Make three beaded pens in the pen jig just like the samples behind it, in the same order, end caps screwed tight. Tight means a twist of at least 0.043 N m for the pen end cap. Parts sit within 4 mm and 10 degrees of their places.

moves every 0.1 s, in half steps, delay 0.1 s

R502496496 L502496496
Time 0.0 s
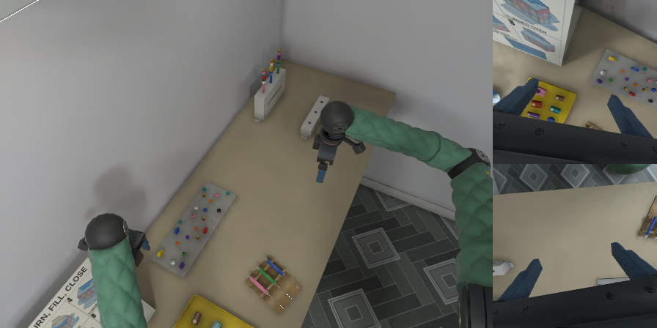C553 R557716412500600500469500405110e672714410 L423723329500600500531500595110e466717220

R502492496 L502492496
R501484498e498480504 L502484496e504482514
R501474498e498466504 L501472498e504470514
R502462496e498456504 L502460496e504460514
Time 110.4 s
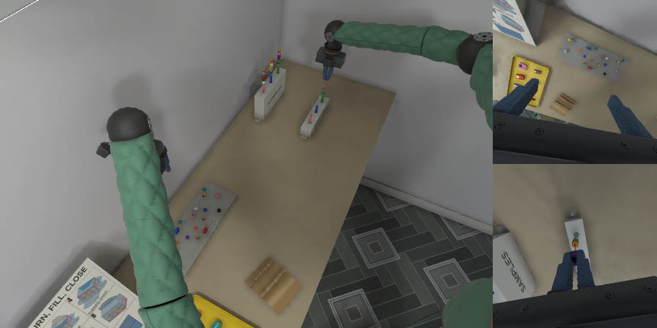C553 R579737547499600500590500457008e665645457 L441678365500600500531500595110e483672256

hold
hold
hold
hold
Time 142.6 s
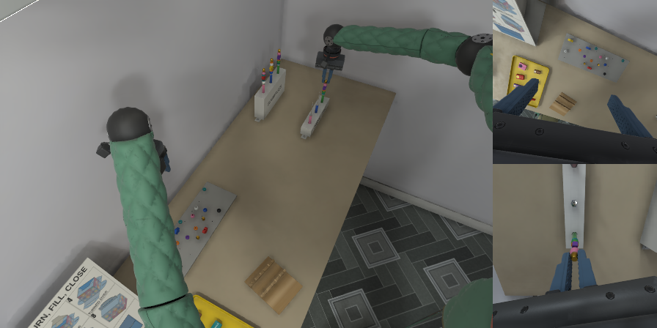C553 R579740545501600500406501534011e665646457 L441678365500600500531500595110e483672256

R499496497499604502500
R501496498500604500500
R502498496500608500500
R502498496502606501500
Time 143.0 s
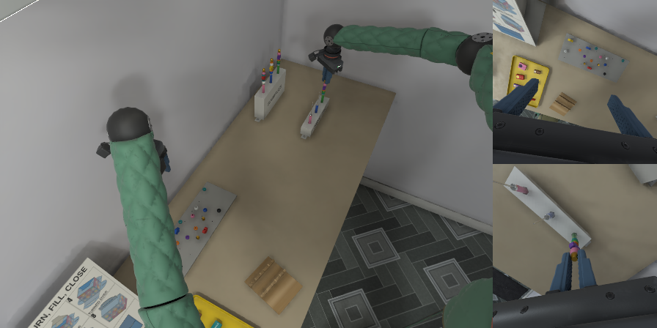C553 R579740546500600500460501592011e664645457 L441678366500600500531500595110e483672256

R502496496502604501500
R502496496500600500500
R501496498500564500500
hold
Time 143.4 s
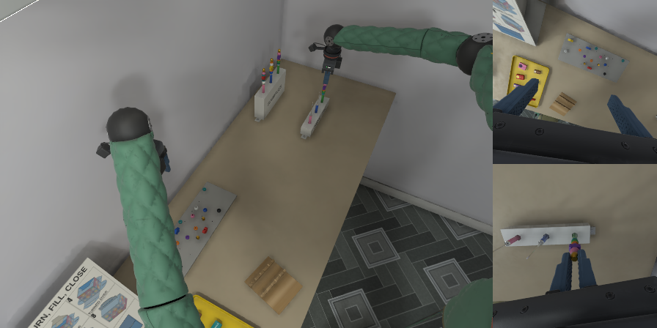C553 R579740545500600500536500593011e665646457 L441678365500600500531500595110e483672256

hold
hold
R502494496500500500509
R502494496500492500500
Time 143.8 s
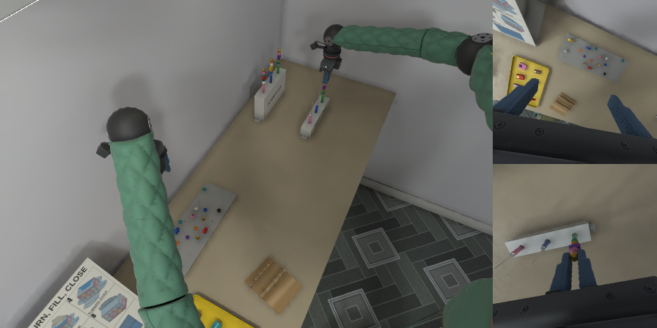C553 R579740545500600500545500589011e665646457 L441678365500600500531500595110e483672256

R502492496500456500500
R504494497500418500500
R502494496502400501500
R501494498502396501500e470516505
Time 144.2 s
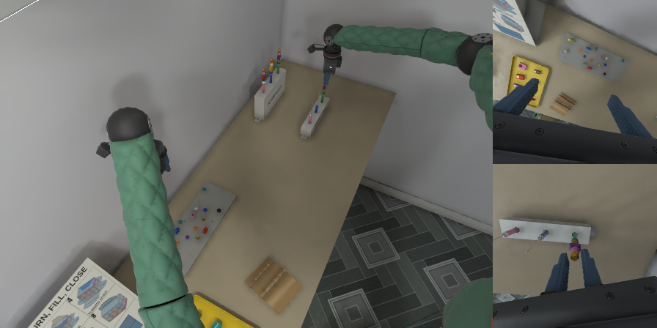C553 R579740545500600500505500600020e665646457 L440678365500600500531500595110e483672256

R501494498500396500500
R499494497500396500500
R502496496500396500500
R502496496500398500500
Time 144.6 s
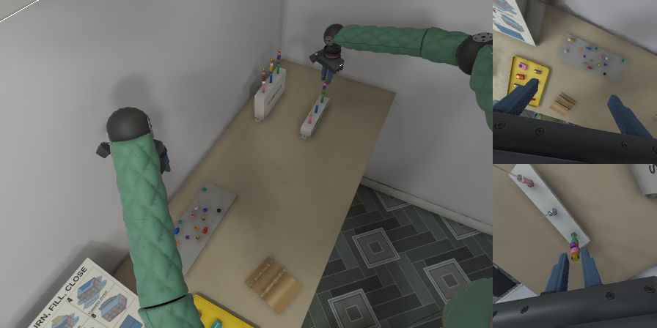C553 R579740546500600500433500574020e665645457 L440678365500600500531500595110e483672256

R502496496500396500500
R502496496500396500500
R502496496500398500500
R501496498500398500500e467514503
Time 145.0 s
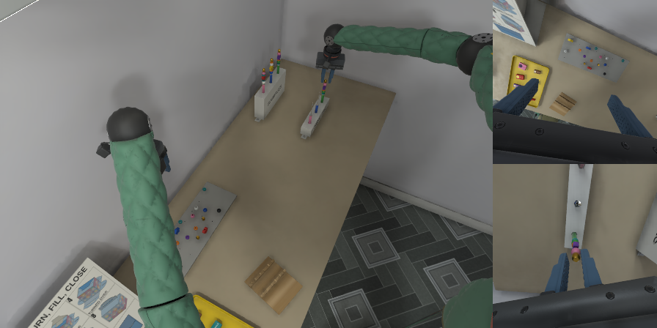C553 R579740545500600500400500504020e665646457 L441678366500600500531500595110e483672256

R501494498500396500500
R501492498502396501500
R502496496502396501500
R504496497501398498500
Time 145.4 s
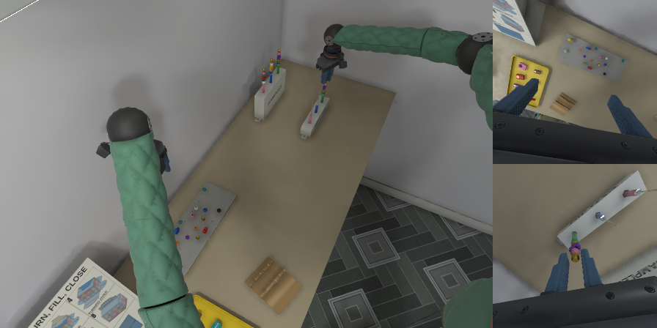C553 R579740546500600500426500432020e665645457 L440678366500600500531500595110e483672256

R502496496501396498500
R501496498500398500500
R501494498500396500500
R502496496500396500500
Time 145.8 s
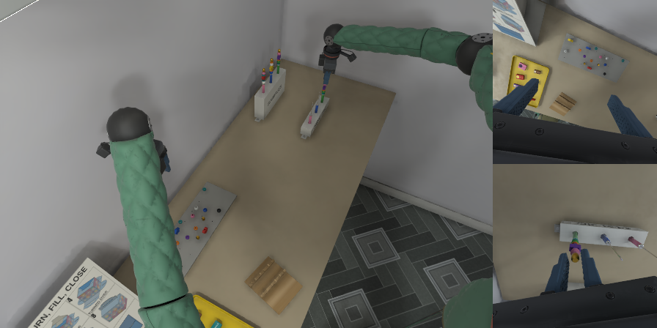C553 R579740546500600500496500400020e665646457 L441678366500600500531500595110e483672256

R502496496502398501500
R502494496502396501500
R504494497500396500500
R504496497500396500500e469518504
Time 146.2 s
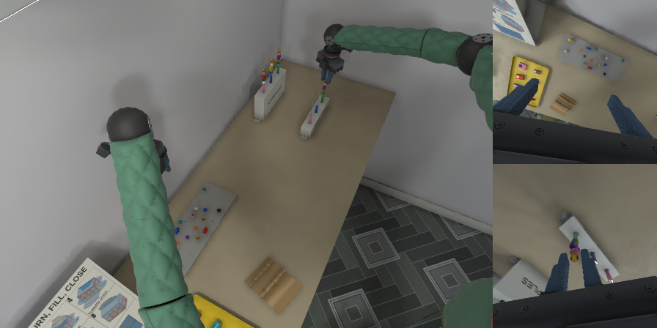C553 R579740545499600500568501427020e665646457 L441678365500600500531500595110e483672256

R502496496502398501500
R499492497502406501500
R502496496500442500500
R502496496500480500500
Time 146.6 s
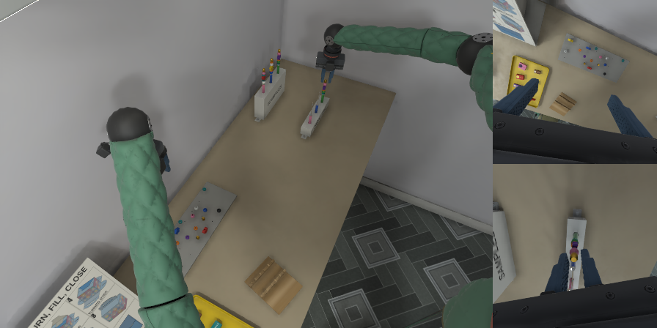C553 R579740545499600500599501489020e665646457 L441678365500600500531500595110e483672256

hold
R501496498500500500488
hold
R502496496
